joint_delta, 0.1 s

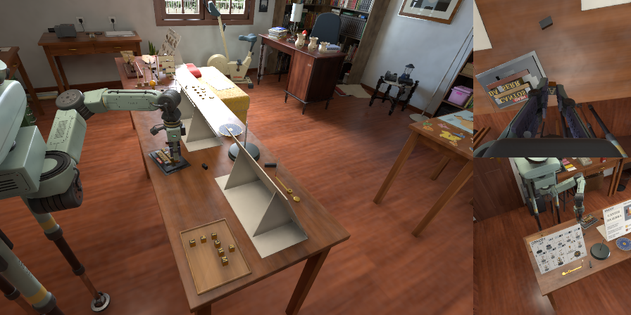R joints -84 107 76 113 -111 -96 -25, 615 172 111, 0 0 -100, -13 -99 0, 14. Torso joints 554. Base. Camera 457 -680 746, 37 71 -60, 90 -42 6

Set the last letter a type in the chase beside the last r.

R479499510473510498461495 B500500500
